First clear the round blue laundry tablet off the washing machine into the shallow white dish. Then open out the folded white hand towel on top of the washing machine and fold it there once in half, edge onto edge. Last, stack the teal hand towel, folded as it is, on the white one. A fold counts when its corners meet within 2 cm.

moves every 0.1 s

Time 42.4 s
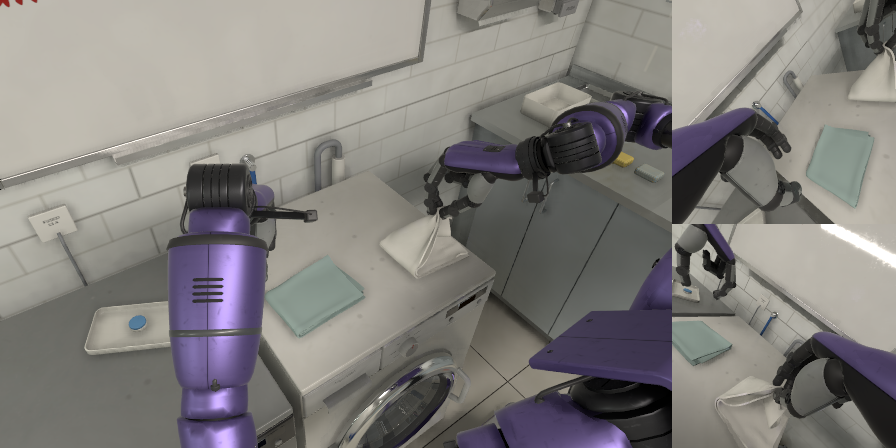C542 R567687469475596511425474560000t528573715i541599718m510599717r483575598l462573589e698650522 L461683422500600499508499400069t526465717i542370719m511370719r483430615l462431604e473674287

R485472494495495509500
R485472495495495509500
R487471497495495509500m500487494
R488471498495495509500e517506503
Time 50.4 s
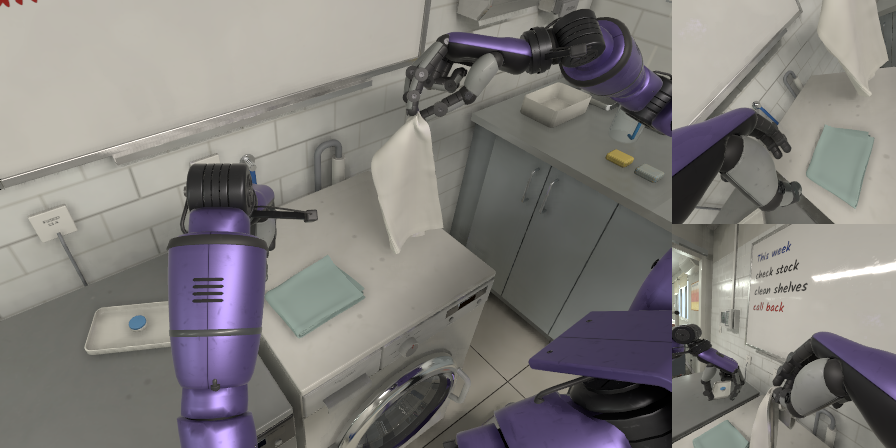C542 R546622472440574469423456545000t529573715i541599719m510598717r483575598l462573589e713642527 L461683422500600499508499400069t526465717i542370719m511370719r483430615l462431604e473674288

hold
hold
hold
hold
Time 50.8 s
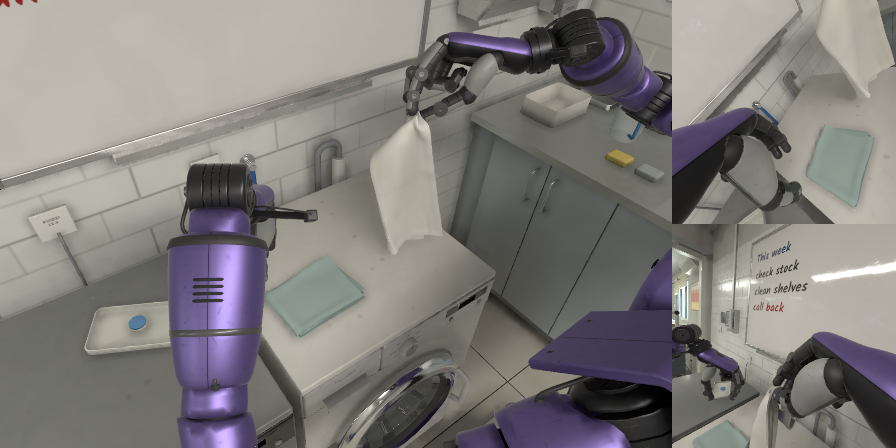C542 R546622472440573469423456545000t529573715i541599719m510598717r483575598l462573589e713642527 L461683422500600499508499400069t526465717i542370719m511370719r483430615l462431604e473674288

hold
hold
hold
hold
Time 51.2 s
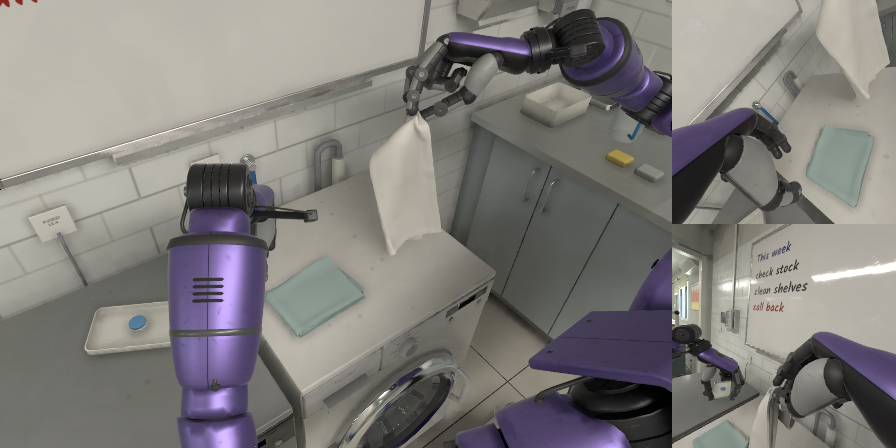C542 R546622472440573469423456545000t529573715i541599719m510598717r483575598l462573589e713642527 L461683422500600499508499400069t526465717i542370719m511370719r483430615l462431604e473674288

hold
hold
hold
hold
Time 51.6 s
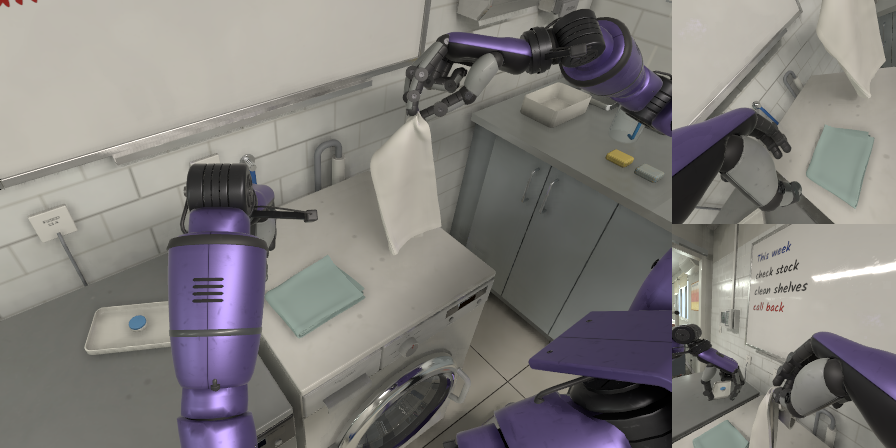C542 R546622472440573469423456545000t529573715i541599719m510598717r483575598l462573589e713642527 L461683422500600499508499400069t526465717i542370719m511370719r483430615l462431604e473674288

hold
hold
hold
hold
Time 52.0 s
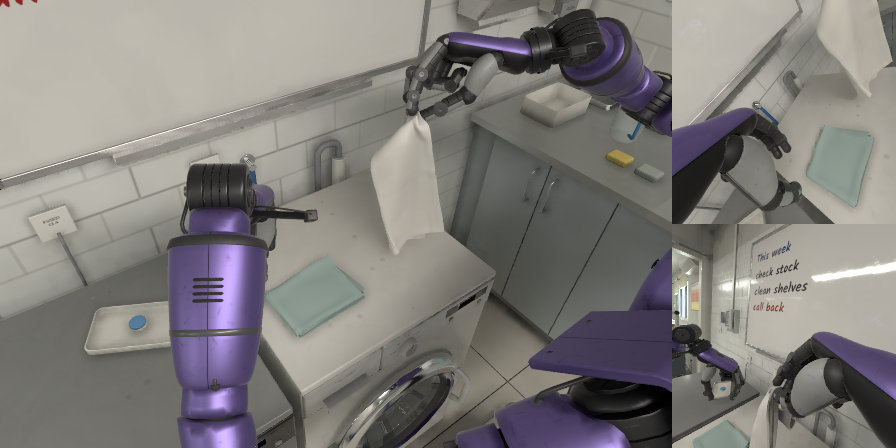C542 R546622472440573469423456545000t529573715i541599719m510598717r483575598l462573589e713642527 L461683422500600499508499400069t526465717i542370719m511370719r483430615l462431604e473674288

hold
hold
hold
hold
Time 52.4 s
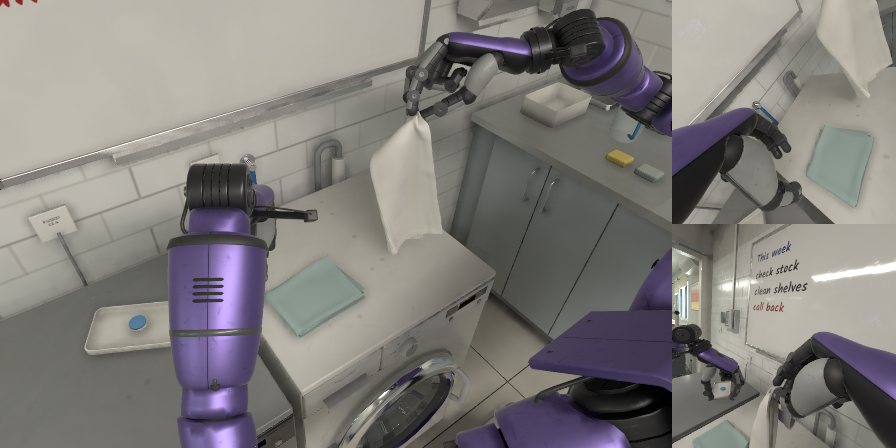C542 R546622472440573469423456545000t529573715i541599719m510598717r483575598l462573589e713642527 L461683422500600499508499400069t526465717i542370719m511370719r483430615l462431604e473674288

hold
hold
hold
hold
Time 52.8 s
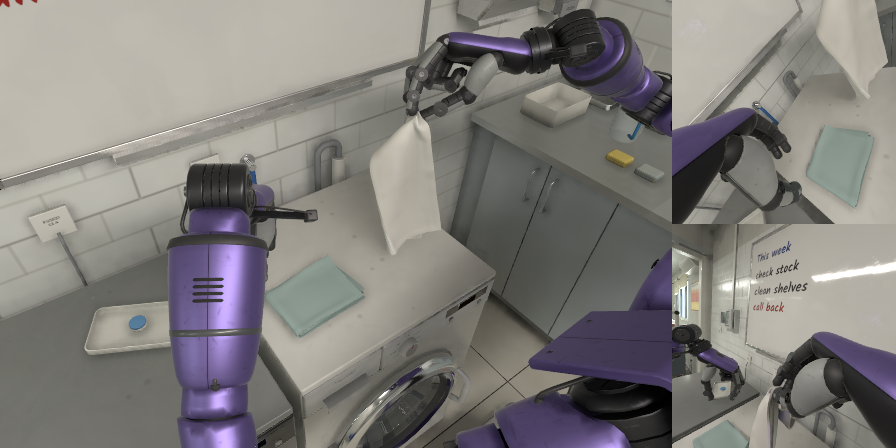C542 R546622472440573469423456545000t529573715i541599719m510598717r483575598l462573589e713642527 L461683422500600499508499400069t526465717i542370719m511370719r483430615l462431604e473674288

hold
hold
hold
hold
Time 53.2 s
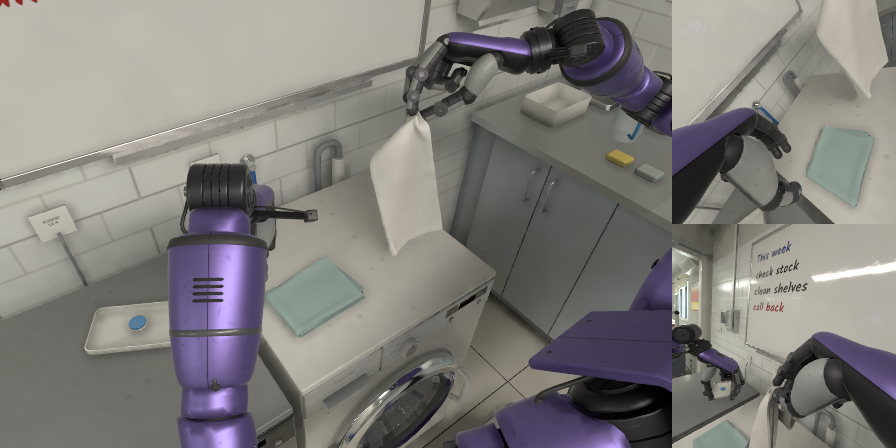C542 R546622472440573469423456545000t529573715i541599719m510598717r483575598l462573589e713642527 L461683422500600499508499400069t526465717i542370719m511370719r483430615l462431604e473674288

hold
hold
hold
hold
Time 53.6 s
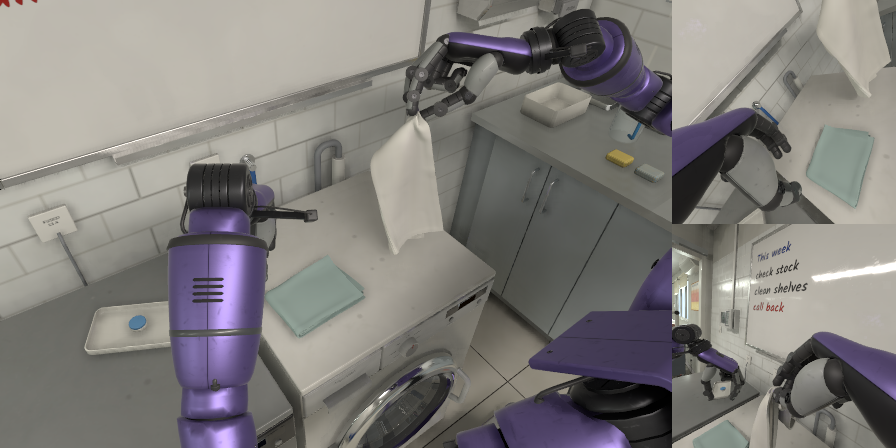C542 R546622472440574469423456545000t529573715i541599719m510598717r483575598l462573589e713642527 L461683422500600499508499400069t526465717i542370719m511370719r483430615l462431604e473674288

hold
hold
hold
hold
hold
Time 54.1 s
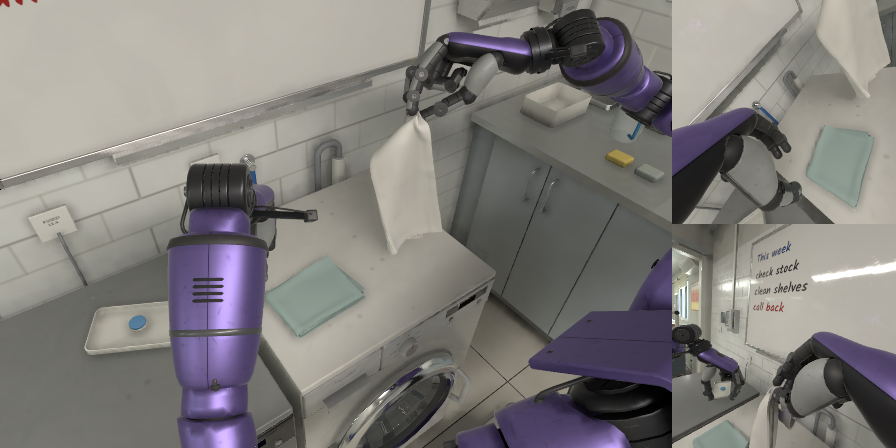C542 R546622472440574469423456545000t529573715i541599719m510598717r483575598l462573589e713642527 L461683422500600499508499400069t526465717i542370719m511370719r483430615l462431604e473674288

hold
hold
hold
hold
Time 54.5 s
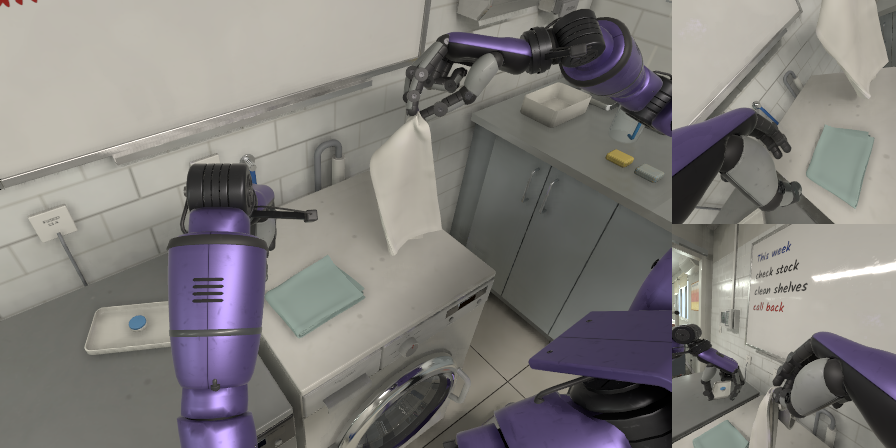C542 R546622472440573469423456545000t529573715i541599719m510598717r483575598l462573589e713642527 L461683422500600499508499400069t526465717i542370719m511370719r483430615l462431604e473674288

hold
hold
L501499499
R501498499 L504499500501501501500
R500498500 L506498501501502502500
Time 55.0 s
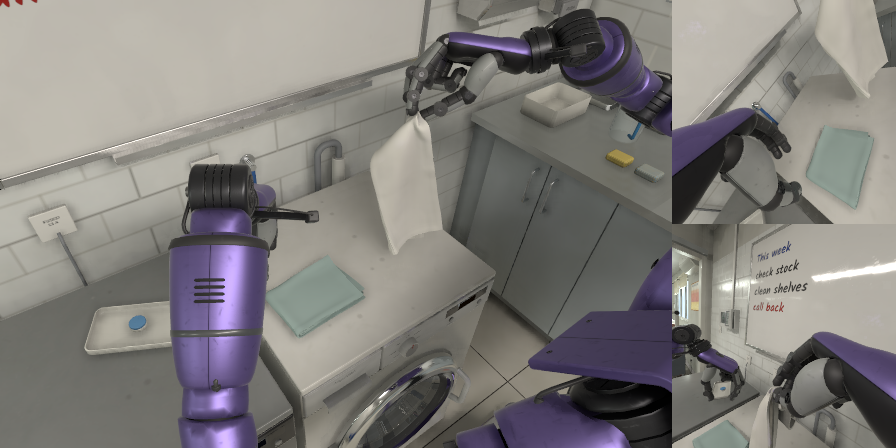C542 R546621472440574469423456545000t529573715i541599719m510598717r483575598l462573589e713642527 L462683422499600500507500400069t526465717i542370719m511370719r483430615l462431604e473674288

R500498501500501500500 L509497502500503503500
R500497502500502500500 L512497503500504503500
R500497503500503500500 L515497504500504504500
R499496503500503500500 L517497505500505504500
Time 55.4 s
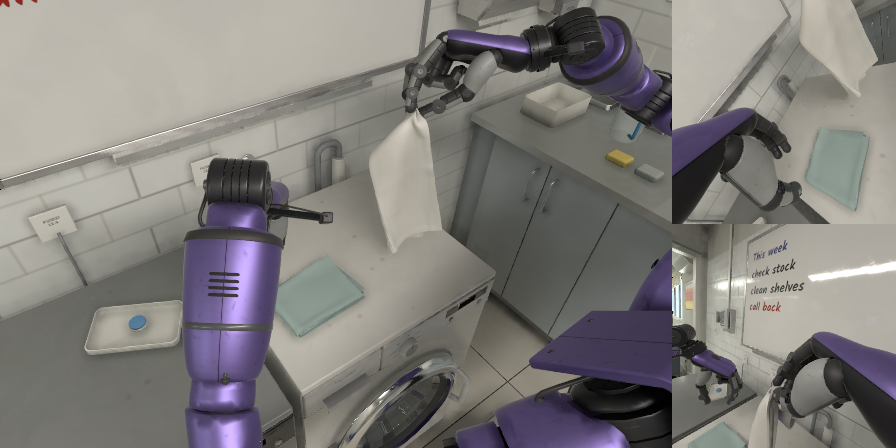C542 R545621474439574471424456548000t529573715i541599719m510598717r483575598l462573589e712642527 L467682424493600500502500400069t526465717i542370719m511370719r483430615l462431604e473674290

R499496503500503500500 L519497506500506505500
R498496505500503500500 L521497507501507506500
R498496506501503500500 L524496507501508507500
R498495506501504500500 L527497508501509507500
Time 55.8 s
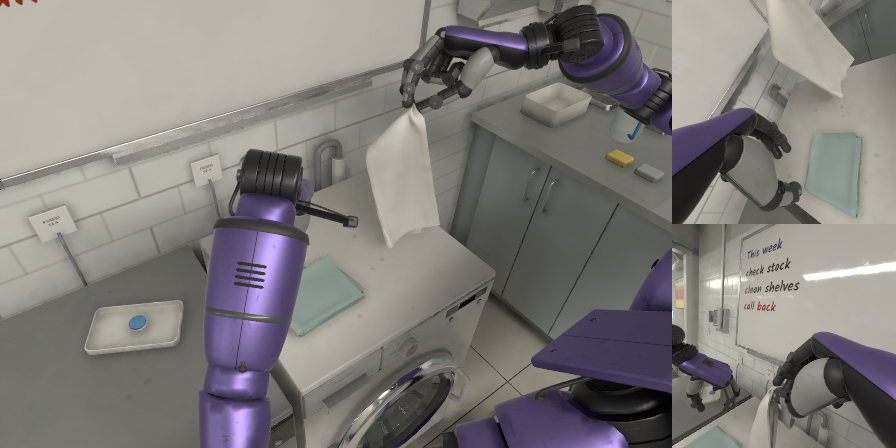C542 R544620476438574473426456551000t529573715i541599719m510598717r483575598l462573589e711641526 L474681427484599501492500400069t526465717i542370719m511370719r483430615l462431604e472674294

R498494507500505501500 L529497510502509508500m500501500
R498494508500505501500 L531497511502509508500
R497495508500505500500 L533497512502510509500
R496494508501505500500 L534497513503510509500m500499500
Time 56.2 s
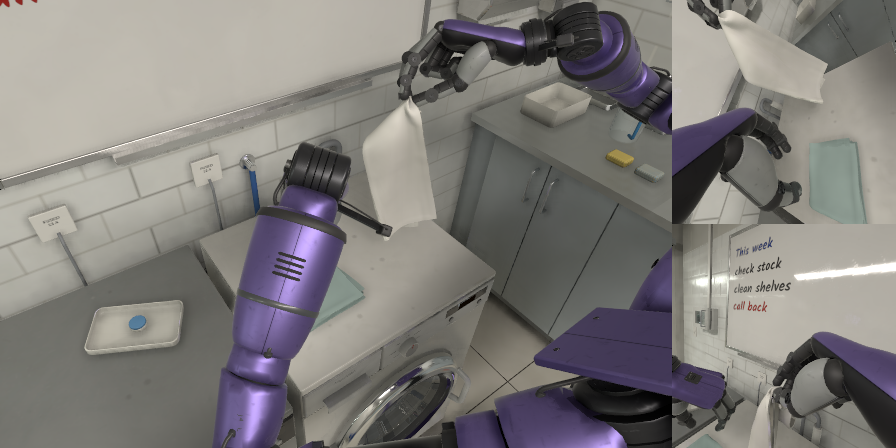C542 R542617481436573478431456557000t528574715i541599719m510598718r483575598l462573589e709639526 L488680434469595507477499403069t526466717i542370719m511371719r483430615l462431604e472675301

R496494508501506500500 L534498513504510509500t501497500i500501500m500501500r500500499l501500499
R497494509501506500500 L533498512504510509500t500499500m500500501r500500501l501500500
R497495509500506500500 L534498513504510509500t500497500i500502500m500502500r500500499l501500499
R497495509500505500500 L534499514504509509500t500502500i500499500m500499500r500500501l500500501
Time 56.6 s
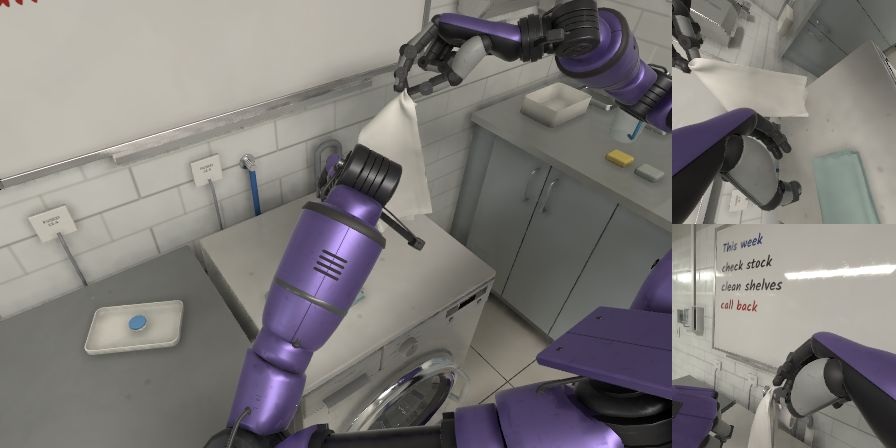C542 R540616486434574484436456563000t528574715i541599719m510599718r483575598l462573589e706637526 L501679441455588516464499407066t526464717i541372719m511371719r483430615l463431603e473677310

R496494509501505500500 L534500514505508508500t500497500i500501500m500502499r499500499l500500499
R496493508501506500500e492496498 L533500514505508508500t500501500m501500500r499500501l500500501
R497493508500506500500 L533501514505509509500i500501500
R497493509500506501500 L533502514506508509500m500499500r500500501
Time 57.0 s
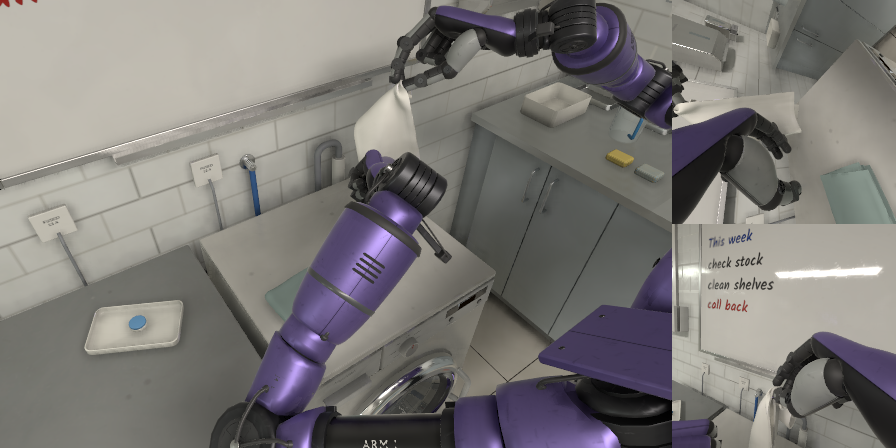C542 R538613490433573488440456567000t528574715i541599719m510599718r483575598l462573589e703634525 L513679448446580526456499410066t526464717i541372719m511372719r482430615l463431604e476679319

R497496510501506500500 L534504514506508509500t500497500i500501500m500501500r500500499l500500499
R496495509501506500500 L533504514506509509500t500501500i500499500m499500500r501500500l501500500
R496494507501505500500 L533503514507509509500t500496500i500502500m500502500r500500499l501500499
R496493508501505500500 L534503514508508509500t500501500i500499500m500499500r500500501l501500500
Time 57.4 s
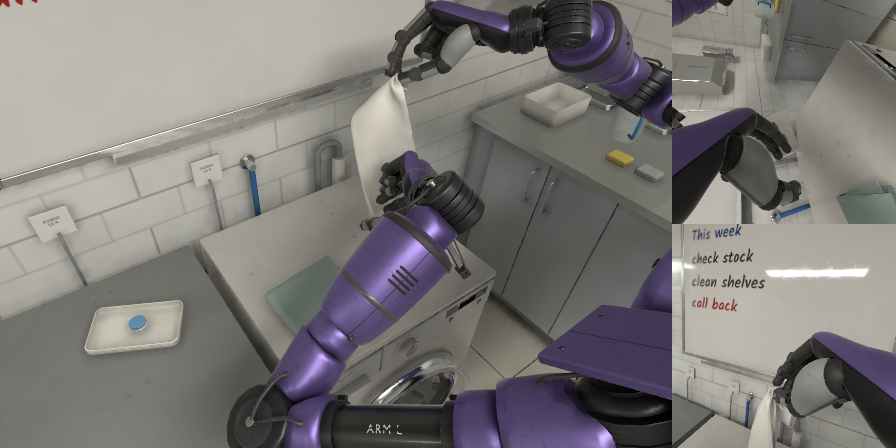C542 R536611496432574495447456572000t528574714i541599719m510599718r483575598l462573589e699633524 L528680457437566540446499416064t526462717i541373719m511373719r483430615l463431604e480684328

R497494510500506500500 L534504515508508509500t500497500i500502500m500501500r500500499l500500499
R496494509500506500500 L532505516508508509500t500502500i500499500r500500501l500500501
R496495508501506500500e491498498 L531506515508508509500
R496494507501505501500 L530506513507508509500
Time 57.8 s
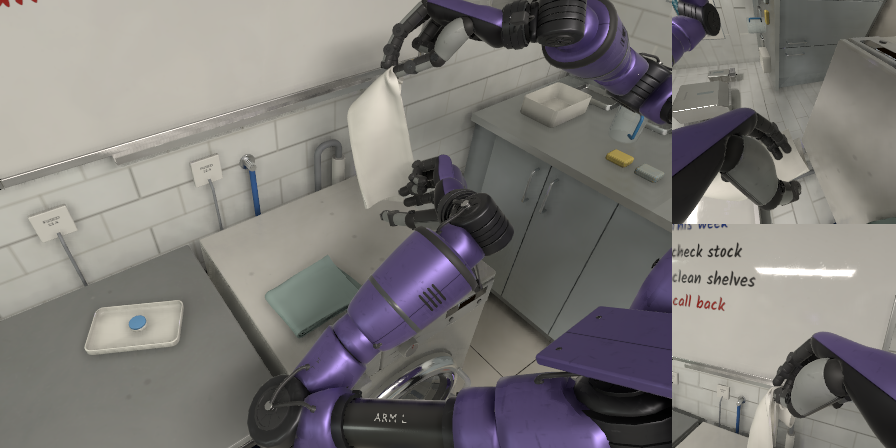C542 R534610501433574500453456577000t527574714i541599719m510599718r483575598l462573589e696629523 L541681465432551553438500422065t526464717i541372719m511373719r483430616l463431605e486692335

R497494507501505501500 L527507512507508508500
R498494507500505500500 L525506513507507507500t500501500m500499500
R498496505500504500500 L523506511507507506500t500497500i500501500m500501500r500500499l500500499
R497496504501503500500 L521506510506506506500t500499500m500500501r500500499
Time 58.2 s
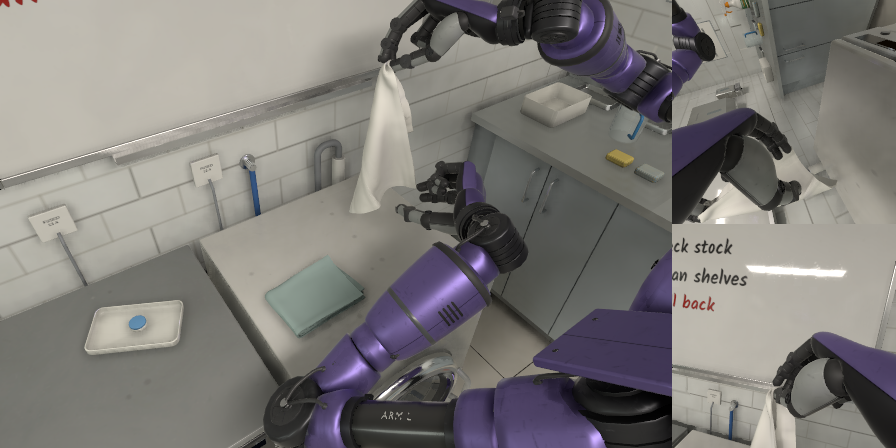C542 R533608504432574504457457579000t527574714i541599718m510599718r483575598l462573589e693627522 L550682470432538562433500426065t526464717i541372719m511373719r483430616l463431605e491699338

R498496504501503500500 L518505509505505505500t500496500i500502500m500502500r500500498
R498496503501503500500 L515504508505505505500t500501500i500499500m500499500r500500501l501500500
R499496503500503501500t503526490 L513504507505505504500t500501501i500500501r500500501
R499497502 L511505506504504503500m500499500
